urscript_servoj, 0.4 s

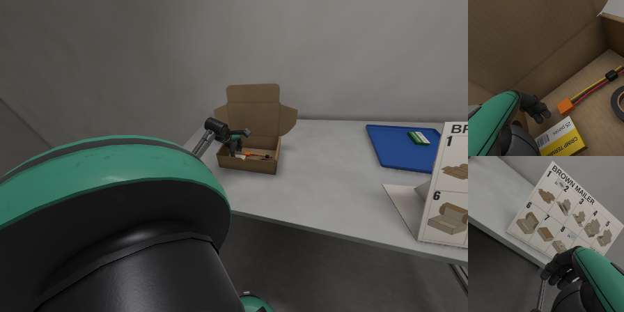R joints 12 37 14 132 62 -87 -9, 441 -240 954, 14 10 -98, 81 56 17, 42, tips 15 18 124, 21 75 125, 4 75 125, -12 76 122, -28 78 109. L joints -10 37 41 112 31 -80 20, 383 572 843, -1 0 -100, -78 -62 1, 62, tips 15 -8 125, 24 -85 126, 7 -85 125, -10 -41 64, -22 -40 58. Torso joints 224. Base. Head 57 34. Camera 113 74 1285, 36 69 -63, 83 -54 -12
servoj([0.2159, 0.6522, 0.2367, 2.3109, 1.0767, -1.5217, -0.1599]) # right
rq_move(144) # right
set_thumb([0.015, 0.018, 0.124]) # right
set_index([0.021, 0.075, 0.125]) # right
set_middle([0.004, 0.075, 0.125]) # right
set_ring([-0.012, 0.076, 0.122]) # right
set_little([-0.028, 0.078, 0.109]) # right
servoj([-0.1708, 0.6425, 0.7137, 1.9582, 0.5405, -1.3966, 0.3546]) # left
rq_move(91) # left
set_thumb([0.015, -0.008, 0.125]) # left
set_index([0.024, -0.085, 0.126]) # left
set_middle([0.007, -0.085, 0.125]) # left
set_ring([-0.010, -0.041, 0.064]) # left
set_little([-0.022, -0.040, 0.058]) # left
set_torso([0.224])
set_base([0.000, 0.000, 0.0000])
set_head([0.9987, 0.6006])

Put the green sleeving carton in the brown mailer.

servoj([0.2135, 0.6514, 0.2371, 2.3111, 1.0760, -1.5207, -0.1612]) # right
rq_move(143) # right
set_index([0.021, 0.076, 0.125]) # right
set_middle([0.004, 0.075, 0.126]) # right
set_little([-0.027, 0.078, 0.109]) # right
servoj([-0.1467, 0.7326, 0.8491, 2.0659, 0.6647, -1.6053, 0.3422]) # left
rq_move(90) # left
set_index([0.024, -0.086, 0.126]) # left
set_ring([-0.010, -0.041, 0.066]) # left
set_little([-0.021, -0.039, 0.059]) # left
set_base([0.000, 0.000, -0.0001])
